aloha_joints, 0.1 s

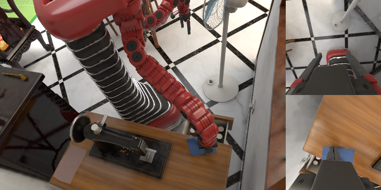R joints 117 22 -20 6 -17 -30 32, 136 -748 768, -2 -5 -100, -93 38 0, 2. L joints 1 7 -30 27 -67 -39 -17, 500 61 773, 0 0 -100, 0 -100 0, 80. Torso joints 658. Camera -41 -1014 1811, 3 58 -81, 88 -40 -26
[0.011, 0.115, -0.531, 0.464, -1.173, -0.681, -0.289, 1.00, 2.043, 0.380, -0.352, 0.099, -0.298, -0.525, 0.556, 0.03, 0.658]

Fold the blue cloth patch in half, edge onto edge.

[0.011, 0.115, -0.531, 0.464, -1.173, -0.681, -0.289, 1.00, 1.985, 0.401, -0.315, 0.072, -0.238, -0.506, 0.573, 0.07, 0.658]
